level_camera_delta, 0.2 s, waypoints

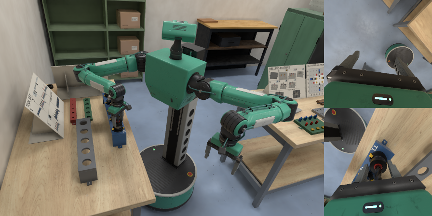R -192 806 1021, 0 100 0, -47 0 -88, 57. L 294 654 604, 0 100 0, -76 0 64, 110. Base. Camera 960, 5 56 83, 100 -9 0

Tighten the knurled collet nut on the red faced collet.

R500499500500466500500 L500500500500500500500 B500500500
